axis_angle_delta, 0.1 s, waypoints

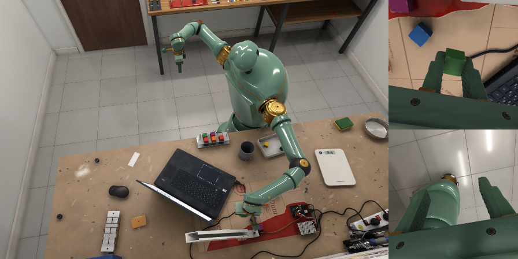R 398 -392 912, 0 0 -100, -29 -96 0, 68. L 508 581 833, 0 0 -100, 88 -48 0, 24. Base. Camera 846 708 2036, -24 -47 -85, -89 45 0

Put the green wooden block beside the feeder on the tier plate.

right position: 0.0 0.1 0.0; rotation: -0.05 -0.86 0.50 0.4
left position: 0.0 0.0 0.4; rotation: -0.75 0.54 0.39 0.1; gripper: 1.4
base: 0.0 0.0 0.0
